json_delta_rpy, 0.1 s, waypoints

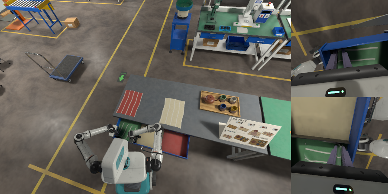R 348 3 709, 2 5 -100, -94 33 0, 20. L 421 212 710, -1 -5 -100, 94 -33 0, 20. Base. Camera -20 -254 2284, 52 6 -85, -2 -100 -8

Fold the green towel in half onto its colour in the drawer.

{"right": {"position": {"x": -1.4, "y": 0.1, "z": 9.2}, "rotation": {"roll": -0.2, "pitch": 0.2, "yaw": 0.4}, "grip": 0.18}, "left": {"position": {"x": -0.9, "y": -0.4, "z": 9.2}, "rotation": {"roll": 0.1, "pitch": 0.0, "yaw": 0.3}, "grip": 0.19}, "base": {"forward": 0.1, "left": -0.1, "turn_left": 0.0}}
